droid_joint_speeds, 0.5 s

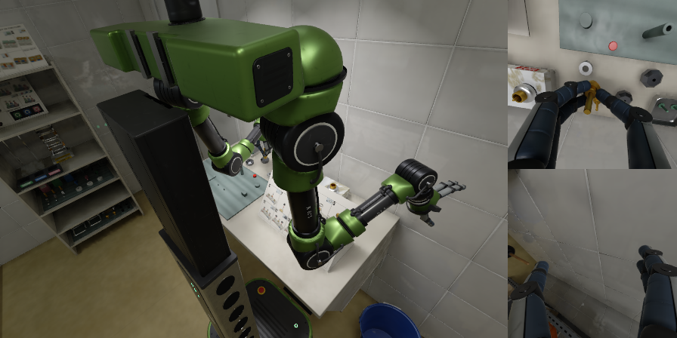R joints 23 -1 120 -6 -99 -5, 539 -436 294, 78 -37 -50, 51 -9 86, 126, tips 0 -75 146, 12 74 147, -12 74 147. L joints 15 12 91 -34 -92 -109, 522 388 160, 0 -9 -100, -1 100 -9, 6, tips 0 13 145, 12 -11 146, -12 -10 146. Torso joints 770. Base. Camera -224 -472 939, 48 63 -61, 73 -67 -12

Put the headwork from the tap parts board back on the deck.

[0.00, 0.00, 0.00, 0.00, 0.00, 0.00, 0.00, 0.000, 0.000, 0.000, 0.000, 0.000, 0.000, 0.000, 0.000, 0.000, -0.47, 0.15, -0.17, -0.01, 0.00, 0.04, 1.00, 0.000, 0.000, 0.000, 0.000, 0.000, 0.000, 0.000, 0.000, 0.000, 0.000, 0.000, 0.000, 0.000]
